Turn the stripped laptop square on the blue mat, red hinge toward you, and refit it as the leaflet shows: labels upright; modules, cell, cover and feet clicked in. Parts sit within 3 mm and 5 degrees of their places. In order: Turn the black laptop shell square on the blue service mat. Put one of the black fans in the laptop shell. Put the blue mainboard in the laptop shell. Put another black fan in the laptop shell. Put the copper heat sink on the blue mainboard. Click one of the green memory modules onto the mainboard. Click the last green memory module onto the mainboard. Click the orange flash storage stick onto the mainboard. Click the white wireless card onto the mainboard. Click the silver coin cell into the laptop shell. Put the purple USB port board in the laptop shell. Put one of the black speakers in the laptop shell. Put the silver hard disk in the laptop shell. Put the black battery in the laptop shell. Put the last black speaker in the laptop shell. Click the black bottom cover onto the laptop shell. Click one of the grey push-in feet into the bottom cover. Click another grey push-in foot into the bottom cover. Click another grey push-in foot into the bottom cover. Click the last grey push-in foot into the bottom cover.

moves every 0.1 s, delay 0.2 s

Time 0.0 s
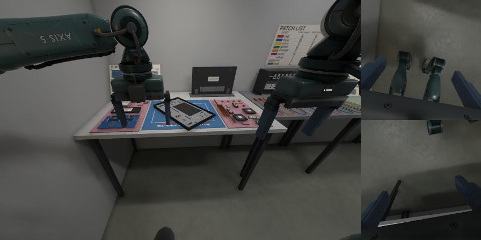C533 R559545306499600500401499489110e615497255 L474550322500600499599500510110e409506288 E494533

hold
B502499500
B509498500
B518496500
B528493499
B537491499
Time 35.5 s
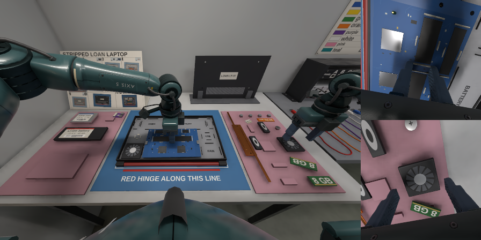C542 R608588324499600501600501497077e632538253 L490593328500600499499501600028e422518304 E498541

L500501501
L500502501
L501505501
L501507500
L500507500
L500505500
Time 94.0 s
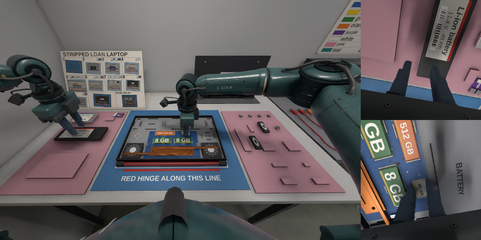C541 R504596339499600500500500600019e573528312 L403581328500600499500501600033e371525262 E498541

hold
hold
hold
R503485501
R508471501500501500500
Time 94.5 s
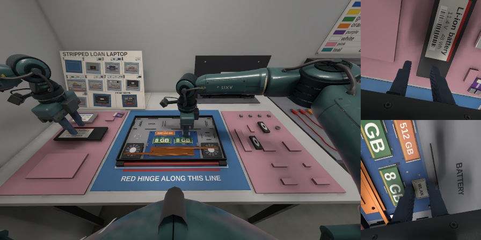C542 R504596339499600500500500600024e573528312 L403581328500600499500501600033e371525261 E498541

R526471503500502500500
R547483504500503500500
R561493505500504500500
R565500505500505500500
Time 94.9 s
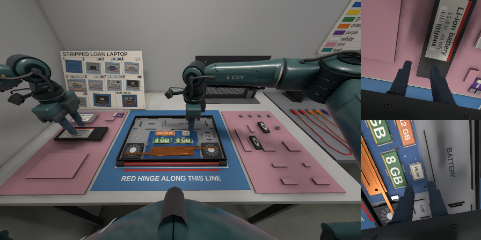C542 R512586340499600500502500600024e578524310 L403581328501600499500501600033e371525262 E498541

R567503506499505500500e545503474
R567503506499504499503
R566502506500504499500
R567503506500505500500
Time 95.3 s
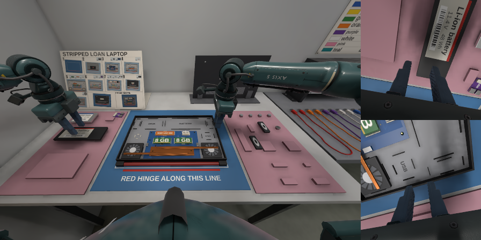C542 R540586343499600500509500600024e599525300 L403581328500600499500501600033e371525261 E498541

R567503506500505500500
R567503506500505499500
R567502506500505499500e520503475
R566503506500505500500
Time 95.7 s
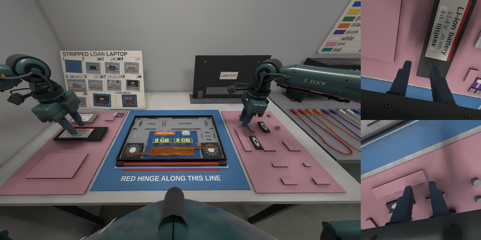C542 R568587345499600501515499599027e614528287 L403581328500600499500501600033e371525261 E498541

R566502506500505500500
R564503505499504499500
R551502505500503499500
R535501504500502500500
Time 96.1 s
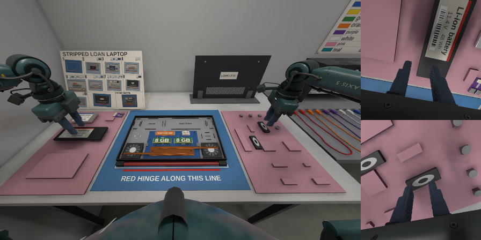C542 R597588348499600501523500597027e621531277 L403581328500600499500501600033e371525261 E498541

R518500502
R507500501500501499500
hold
hold
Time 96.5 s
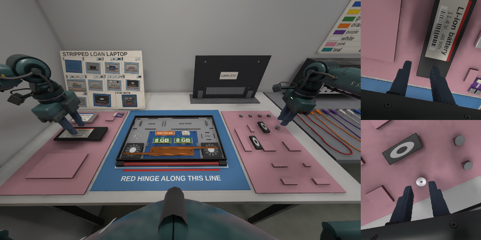C542 R610589349499600500525500597027e623532275 L403581328500600499500501600033e371525261 E498541

hold
R499510500
R499518500
R500520499
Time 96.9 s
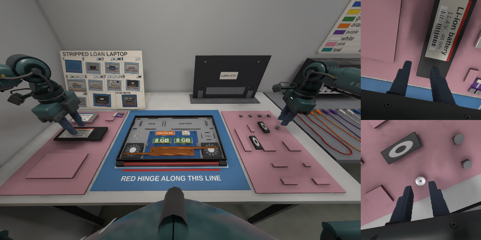C542 R610590349499600501526500597027e623532275 L403581328500600499500501600033e371525262 E498541

R500515500501500500500
R500509500
hold
R500501500
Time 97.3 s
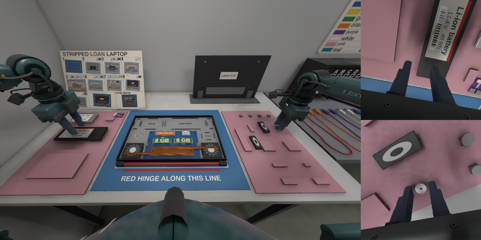C542 R610596349500600501526499597027e623534275 L403581328500600499500501600033e371525262 E498541

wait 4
R500499500500500500473
hold
hold
hold
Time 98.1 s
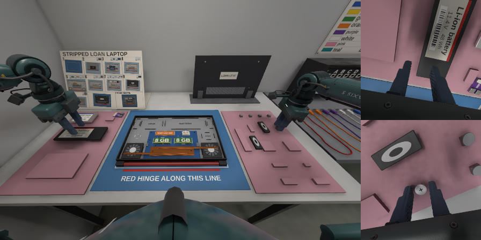C542 R610597349500600501526499597026e623534275 L403581328500600499500501600033e371525261 E498541

hold
hold
R496486500 L503502508500492500503
R489474499 L506504517500483500506
R468477498e497489503 L508506525500475500500
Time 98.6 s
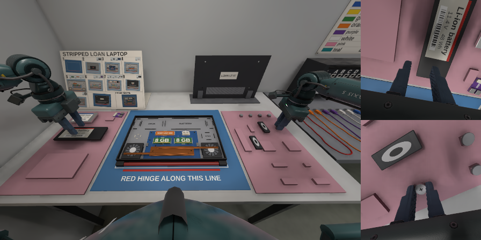C542 R610596349500600501526499597018e623534275 L403581329500600499499501600033e371524263 E498541

R448489496e493490510 L510507530500470500504
R438496495e490492515 L511507533500467500500
R435499494 L512508534500466500504
R434501494 L512507534501466500500
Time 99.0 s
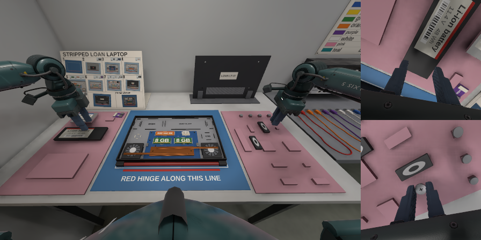C541 R597588348500600501526499597018e622531276 L406583338500600499467501594043e376523271 E498541

R434501495 L512508534501467500504
R435500495e475493528 L511507534500467500500
R435500494e472491528 L512508533500466500504
R434500494e467491529 L512508533501467501500
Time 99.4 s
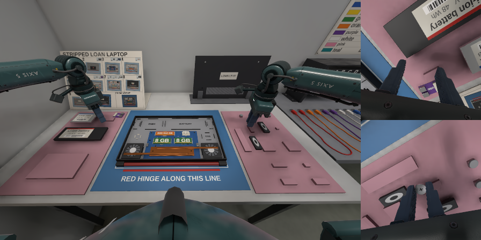C542 R569588346500600501526499597018e615529286 L411587353501600499425501566051e385523284 E498541

R435499495 L511507531501469501500
R435499495 L508505525500475500500
R435500495 L506503518500483500500
R435500494 L503502509501491500500
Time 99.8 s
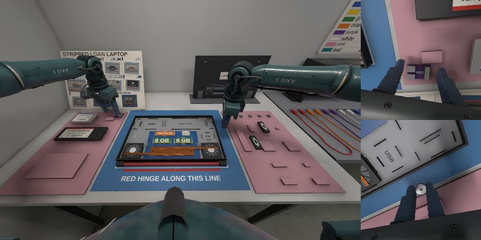C542 R541588343500600501526500597018e601525298 L416590367500600499403501524055e398525295 E498541

R435500494 L501501503
R434500494e447497517
R434500495e442498514 L500500500500500500500
R436500495e444501509 L500500500
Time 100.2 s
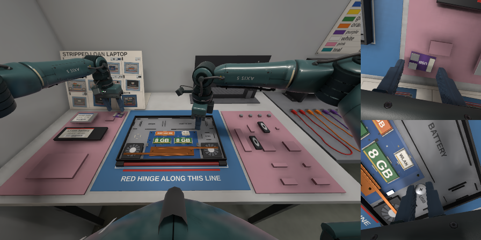C542 R513588341500600500526500597018e581525309 L418591371501600499400501507055e404527299 E498541

R436500495e441503505
R435500495500500501500
R435500495
R436501495
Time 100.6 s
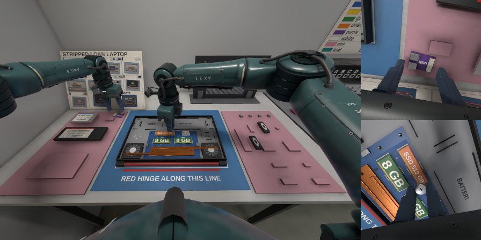C542 R485588338500600500526500597018e555525313 L418591371501600499400501507055e404527299 E498541

R440503495
R459510497
R480517499
R495514502
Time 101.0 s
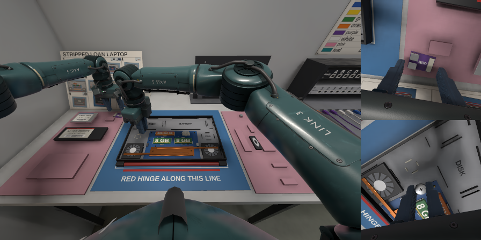C542 R455589335499600499526501597018e524530307 L418592371501600499400501507055e404527299 E498541

R499507502
hold
hold
R501500500
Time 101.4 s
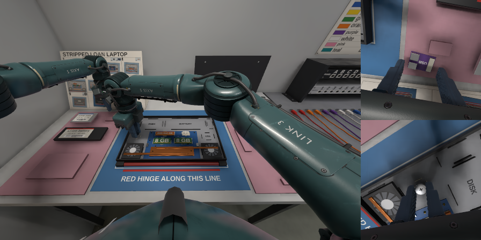C542 R452594335499600500526501597018e522533307 L418591371501600499400501507055e404527299 E498541

hold
hold
R500502501
R500504501
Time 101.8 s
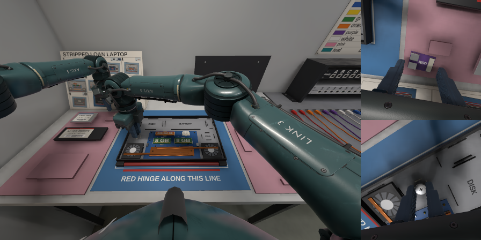C542 R452594335499600500526501597018e522533307 L418591371501600499400501507055e404527299 E498541

R500506500
R500507500
R500505500
hold
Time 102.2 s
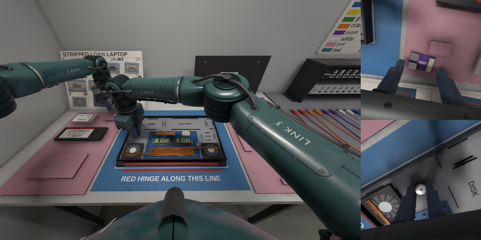C542 R453596336499600500526501597018e522533307 L418591371501600499400501507055e404527299 E498541

hold
R500500500500500500510
R500500500500500500505
hold
hold
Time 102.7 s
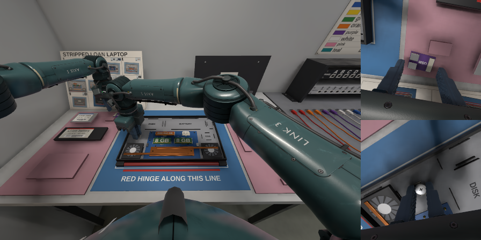C542 R453597336499600500526501597025e522534307 L418591371501600499400501507055e404527299 E498541

hold
hold
R500496500
R500493500
R500494500
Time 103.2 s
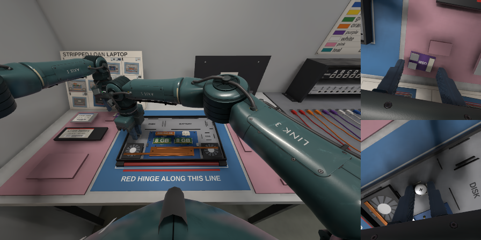C542 R453596336499600500526501597023e522534307 L418591371501600499400501507055e404527299 E498541

R500497500
hold
hold
R500500500500500500497
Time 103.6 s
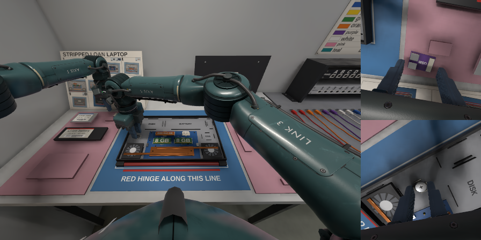C542 R452595336499600500526501597023e522533307 L418591371501600499400501507055e404527299 E498541

hold
R500500500500500500492
hold
R500500500500500500495
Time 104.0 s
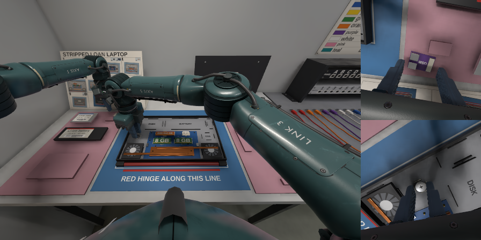C542 R453595336499600500526501597015e522533307 L418591371501600499400501507055e404527299 E498541

R500501500
hold
R500504500
R500506500
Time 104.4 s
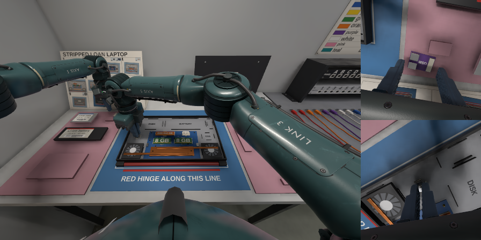C542 R453595336499600500526501597006e522533307 L418591371501600499400501507055e404527299 E498541

R500507500
R500506500
R500507500
R500509500
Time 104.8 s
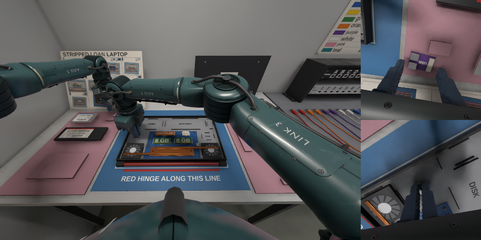C541 R452597336499600500526501597006e522534307 L418591372501600499400501507055e404527299 E498541

hold
R500509500
hold
R500509500
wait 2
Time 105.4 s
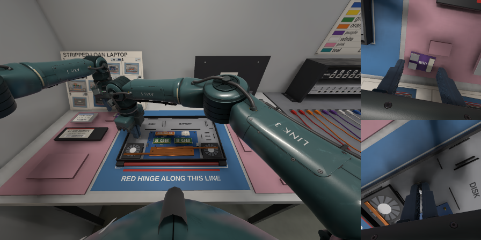C541 R452597336499600500526500597006e522534307 L418591372501600499400501507055e403527299 E498541

hold
R500496500 L499503502500501500500
R500484500 L499506504500502500500
R500470500 L499510504500502501500
R500467500 L500512502500502501500
R500479500 L500515501
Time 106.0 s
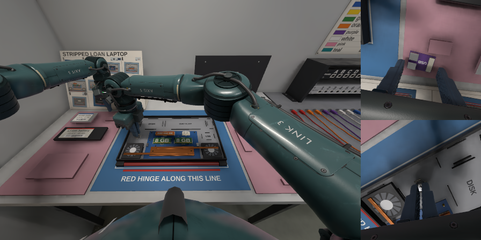C542 R453592336499600499526501597006e522533307 L417593372501600499400501509055e404528299 E498541

R500493500 L499515501
L500510500
L500505500
hold
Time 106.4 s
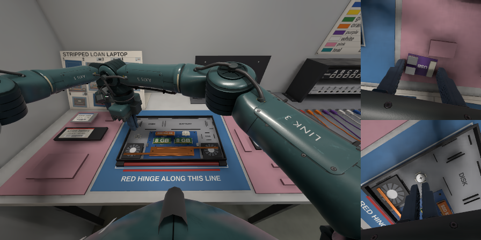C542 R453585336499600500526501597006e522528306 L417599373500600499400500510055e405531301 E498541

R500500500
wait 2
L500500500500500500460
L500500500500500500460
L500500500500500500460
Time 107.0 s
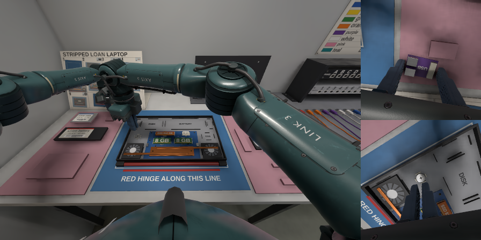C542 R453585336499600500526501597006e522528306 L417600373500600499400500510055e405532301 E498541

L500500500500500500490
L500500500500500500490
L500500500500500500490
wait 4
R515500499500499500500
R532499499500498500504 L500498500
R550498499500497500500 L501486500
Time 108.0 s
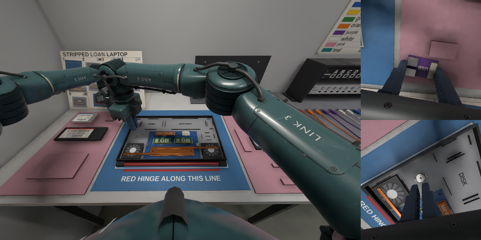C542 R453585336499600500526501597006e522528306 L417600373500600499400500510046e405532301 E498541

R560498497500496500503 L505475498
R565497497500496500500 L521474492
R565497497499496500500e564491501 L540482486500499500500e501480496
R566498497499496499500 L552491483e506483499
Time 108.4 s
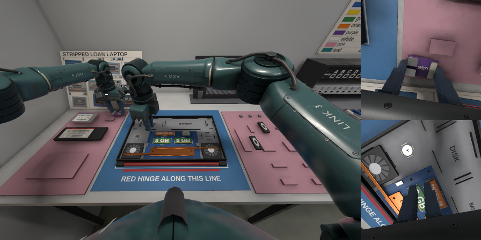C542 R471584335499600500521500598012e544525312 L418594373500600499400500510046e405529300 E498541

R567498497499496499505 L557496481500498499500e509486501
R566498498499496499500 L558499480
R566498498499496500503 L557500480499498499500
R566498497500496500500 L557500480
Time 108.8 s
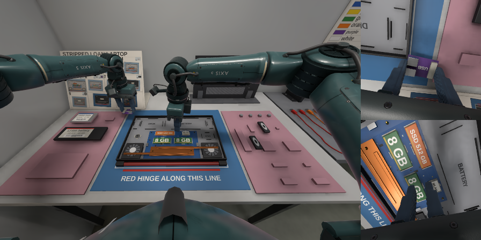C542 R499583334499600500516500599017e571521311 L438589366500600499400500508046e407521299 E498541

R566498497500496499503 L558500480500499500500
R566498497499496499500 L558500480500499500500
R566498498499496499503e547505465 L558500480500498500500
R566498498500496499500e543505462 L558500480
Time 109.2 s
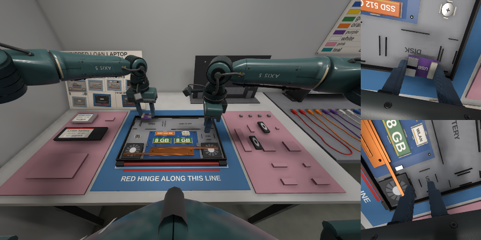C542 R527582333498600501510499600023e596523301 L463589357500600499400500506046e415518302 E498541

R564498497500496499500e538506461 L557499481500499499500
R564497497499497500500 L558499481499498499500
R561498497499497500504 L557500480
R549498498500497499500 L557501480500499500500
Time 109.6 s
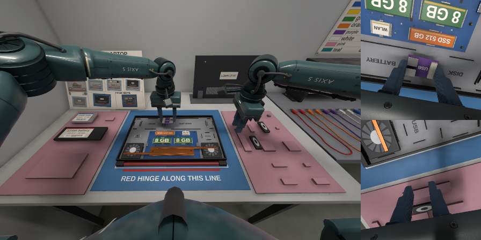C542 R555581332499600501504499600026e615526285 L487588349500600499400500504046e429516305 E498541

R534499499 L558500480500499500500
R518499500500499499500 L556501481500498500500
R507500500 L551504482
L535511488
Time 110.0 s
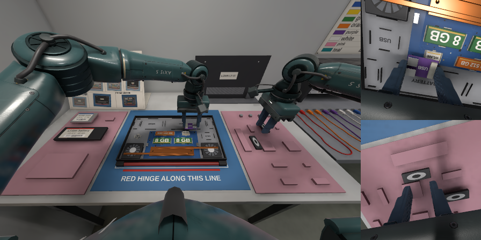C542 R576580331499600500500500600030e624530272 L512588341500600498400500502046e448517306 E498541

L516517495
L503514500
hold
L500501500
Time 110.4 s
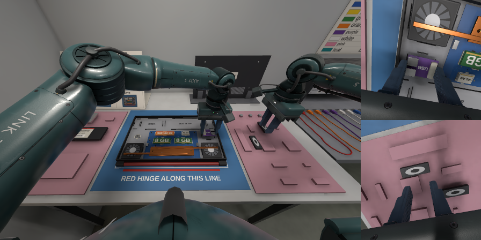C542 R578580331499600500500500600030e624530271 L527592335499600498400499500046e462522305 E498541

L500500500e499496498
hold
hold
L500501500500499500500
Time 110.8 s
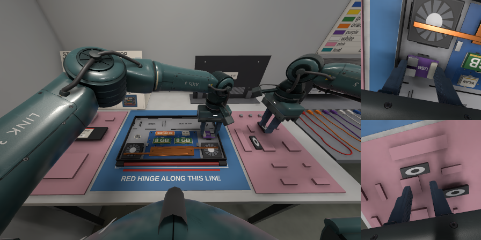C542 R578580331499600500500500600030e624530271 L527594335500600498400500500046e462521305 E498541

L500503501
L500505501
L500507501
L500507500
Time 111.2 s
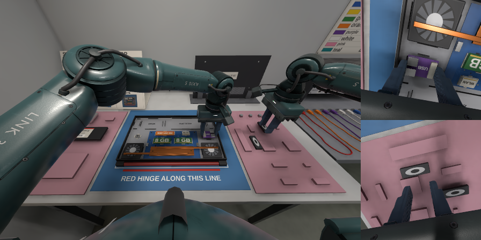C542 R578580331499600500500500600030e624530272 L527595336500600498400500499046e462522305 E498541

L500505500
L500503500
hold
hold
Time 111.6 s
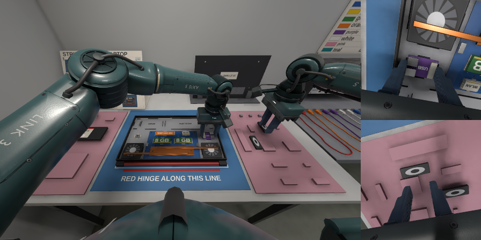C542 R578580331499600500500500600030e624530272 L527597336500600499400500499046e462523305 E498541

hold
L500500500500500500510
L500499500500500500505
hold
hold
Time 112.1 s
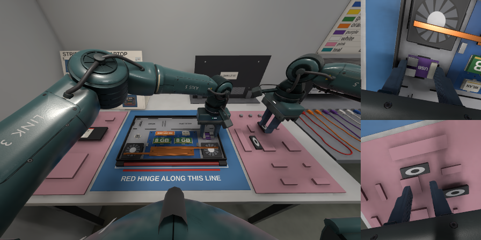C542 R578580331499600500500500600030e624530272 L527597336500600499400500499050e462523305 E498541

hold
hold
L498486500
R500502500500500500525 L494472500500502500500
R497510497 L478469499500508499500
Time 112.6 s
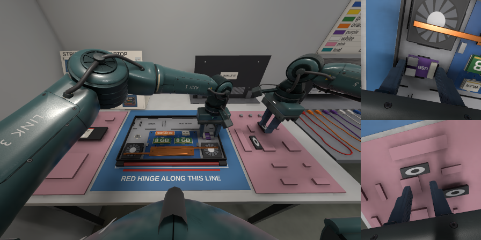C542 R578580331499600500500500600030e624530272 L527597336500600499400500499051e462523305 E498541

R494518494500500500540 L460477497500515500500
R493521494500500500532 L446486497500519500500
R494518495500500500525 L440494497500522500500
R496511497 L437497497499523500500
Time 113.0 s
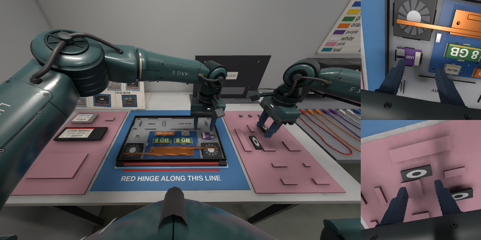C542 R577584330499600500500500600050e625531271 L518586335500600499401500511051e452515305 E498541

L436498496499523500500
L436498496500523501500
R500500500 L436499496500523501500e445499482
L436499497500523501500
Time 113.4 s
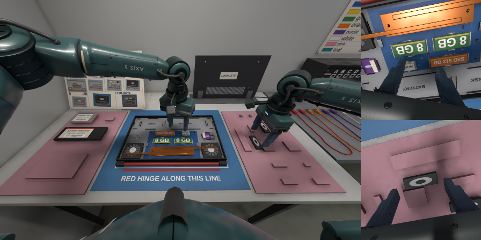C542 R575590328499600500500500600075e625533272 L492584334501600499409501542051e426513303 E498541

L436498497500523500500
L437498496499523500500
L436498496499523501500
L437498497500523501500e460510468
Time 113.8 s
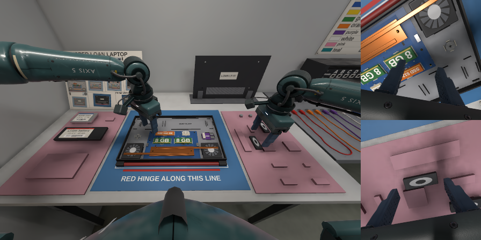C542 R575590328499600500500500600075e625533272 L462583332501600500432501573051e397515291 E498541

L437498497500523500500e463509465
L437498496500523500500e467512465
L437498497500523501500e471512465
L438499497500523501500e476512467
